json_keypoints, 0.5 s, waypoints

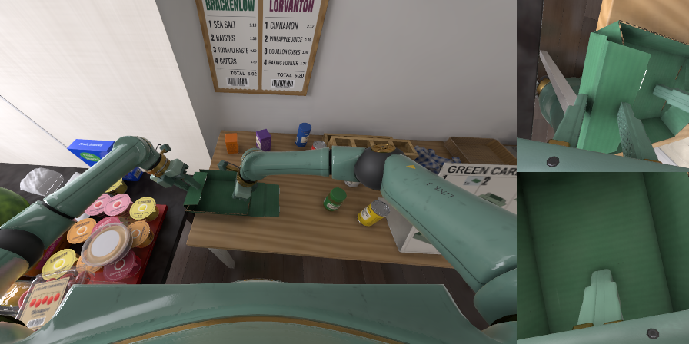R 430 84 16, 3 38 -93, 100 -6 1, 0. L 438 236 61, -3 -48 -88, -5 -88 48, 36. Base. Head 0 54. Camera 121 -1 591, 58 0 -81, 0 -100 0
{"right": {"points": [426.9, 39.4, 127.6, 420.4, 85.1, 16.3, 440.3, 83.9, 16.5]}, "left": {"points": [441.1, 293.2, 166.8, 436.6, 211.6, 74.7, 439.6, 260.3, 48.1]}, "base": [0.0, 0.0, 0.000], "head": [-0.001, 0.948]}

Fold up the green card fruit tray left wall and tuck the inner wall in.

{"right": {"points": [427.1, 39.5, 119.6, 419.7, 84.2, 8.0, 439.8, 83.0, 8.0]}, "left": {"points": [438.6, 249.7, 166.6, 436.4, 207.9, 51.6, 439.2, 256.2, 44.3]}, "base": [-0.2, 0.1, 0.000]}
